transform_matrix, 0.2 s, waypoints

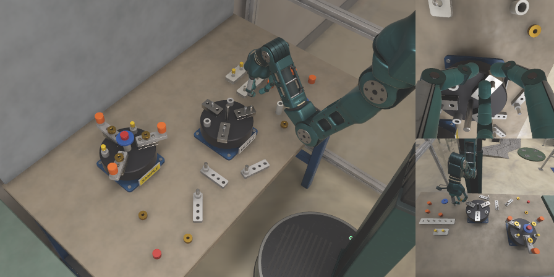R 450 -157 150, 0 0 -100, -79 61 0, 19, tips 0 -18 152, 16 9 152, -15 9 152. Camera 120 824 1221, 28 -53 -80, -88 -48 1
matrix: -0.614 -0.790 0.004 0.450 -0.790 0.614 -0.001 -0.157 -0.002 -0.003 -1.000 0.150; gripper: 0.019; thumb: 0.000 -0.018 0.152; index: 0.016 0.009 0.152; middle: -0.015 0.009 0.152

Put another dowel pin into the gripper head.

matrix: -0.687 -0.727 0.004 0.455 -0.727 0.687 -0.001 -0.196 -0.002 -0.003 -1.000 0.143; gripper: 0.020; middle: -0.016 0.009 0.152
